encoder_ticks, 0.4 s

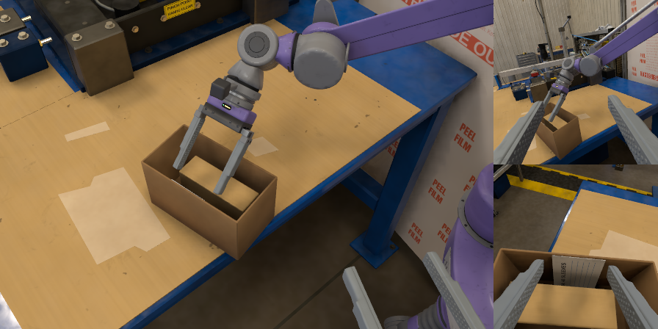R joints 10 17 115 47 71 102, 565 -111 145, 39 62 -68, 85 -53 0, 80. L joints 42 -15 106 87 113 81, 310 162 356, 31 -95 -7, -95 -31 -6, 80. Torso joints 333. Camera 442 404 817, 5 -63 -78, -100 -8 0
2159,2237,3360,2580,2856,3212,80,2522,1881,3255,3039,3337,2974,80,333

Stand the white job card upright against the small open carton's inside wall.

2204,2110,3261,2590,2889,3181,80,2521,1883,3256,3039,3335,2975,80,333
